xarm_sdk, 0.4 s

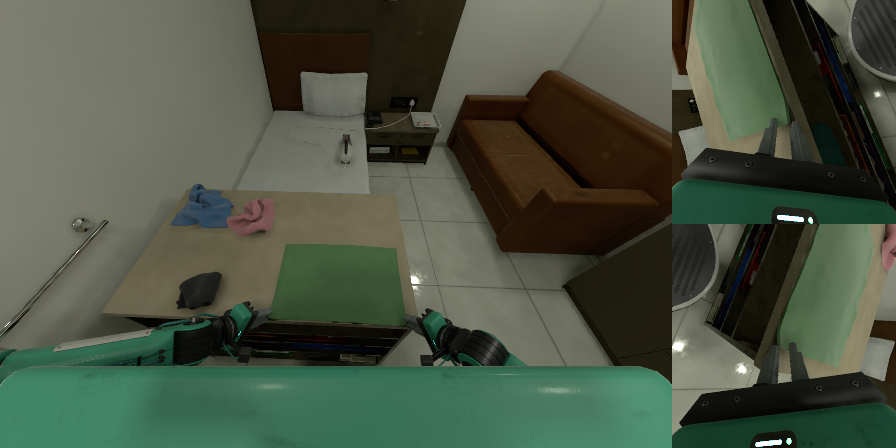R 329 -214 826, 53 41 -75, 59 45 67, 16. L 347 210 824, 49 -45 -74, -54 50 -67, 19. Base. Head 0 50. Camera 129 0 1506, 64 0 -77, 0 -100 0
right.set_servo_cartesian([328.7, -214.5, 826.3, 138.2, -0.2, 127.7])
right.set_gripper_position(122)
left.set_servo_cartesian([347.2, 210.1, 824.4, -137.8, 0.2, -132.7])
left.set_gripper_position(148)
base.move(0.0, 0.0, 0.0)
head.move(0.0, 50.0)

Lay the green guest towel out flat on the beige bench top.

right.set_servo_cartesian([319.5, -221.5, 852.3, 138.3, -0.3, 127.3])
right.set_gripper_position(231)
left.set_servo_cartesian([339.2, 217.0, 851.4, -137.8, 0.0, -132.7])
left.set_gripper_position(233)
base.move(0.1, 0.1, 0.0)
